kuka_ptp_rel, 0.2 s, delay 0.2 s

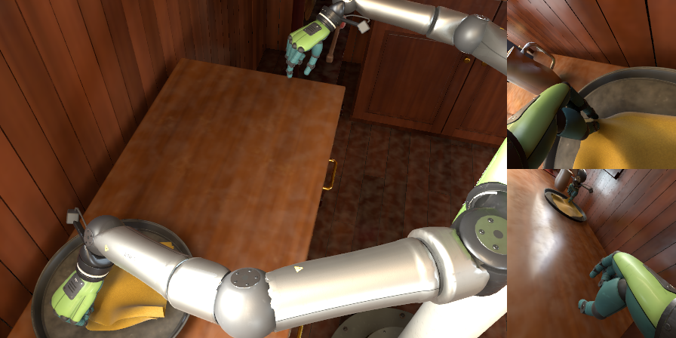R joints 75 32 -67 65 113 -64 -55, 662 -102 145, 5 25 -97, 22 94 25, 29, tips 15 17 124, 15 78 125, 6 43 75, -10 40 66, -21 39 60. L joints 93 60 -119 57 67 -69 96, 563 681 36, -1 0 -100, -3 -100 0, 0, tips 12 -35 125, 18 -50 125, 6 -45 63, -10 -43 56, -22 -42 51. Camera 66 687 927, 44 -45 -78, -72 -70 0

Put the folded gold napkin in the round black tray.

; hold
